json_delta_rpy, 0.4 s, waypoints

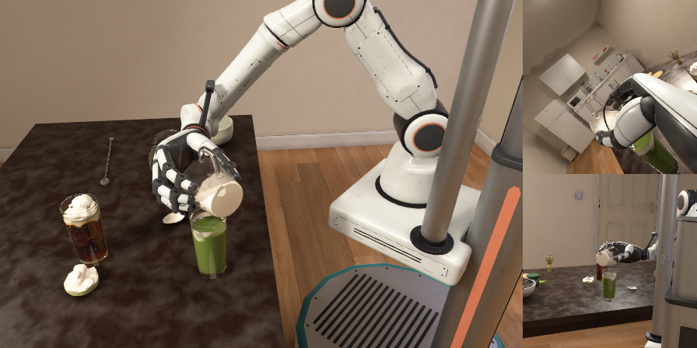R 254 496 231, -97 21 -9, 20 97 13, 71, tips 22 18 177, 31 110 178, 5 113 178, -18 106 172, -39 107 155. Camera -242 927 671, 55 -64 -54, -76 -65 -1

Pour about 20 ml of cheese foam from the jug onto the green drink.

{"arm": {"position": {"x": 1.4, "y": 0.3, "z": 0.8}, "rotation": {"roll": 0.4, "pitch": 1.8, "yaw": 0.0}, "grip": 0.42, "thumb": {"thumb_x": 2.8, "thumb_y": 45.1, "thumb_z": -10.0}, "index": {"index_x": -1.0, "index_y": -24.4, "index_z": -4.9}, "middle": {"middle_x": 0.7, "middle_y": -17.5, "middle_z": -3.4}, "ring": {"ring_x": 0.8, "ring_y": -4.7, "ring_z": -0.9}, "little": {"little_x": 0.1, "little_y": -0.2, "little_z": 0.0}}}
